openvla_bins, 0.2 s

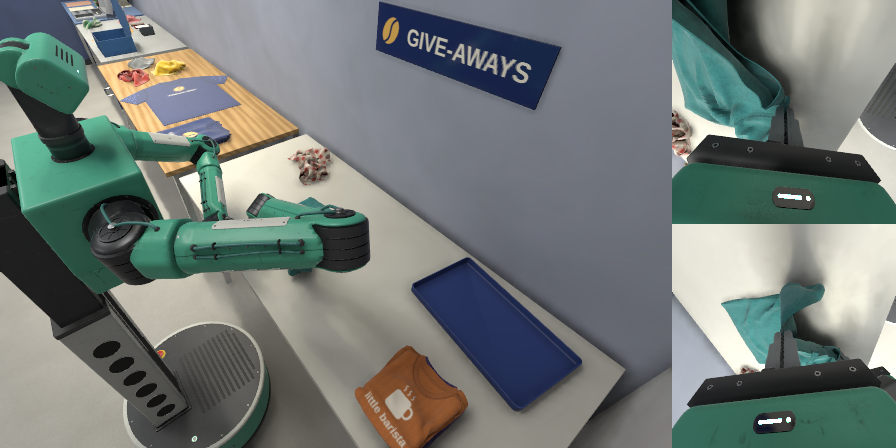R -145 49 1101, 24 42 88, -75 65 -10, 2. L -300 90 1255, 39 41 83, -68 73 -4, 2. Base. Camera 950, 0 -73 -69

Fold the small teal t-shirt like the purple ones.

128 128 128 128 128 128 11 128 128 128 128 128 128 0 128 128 128
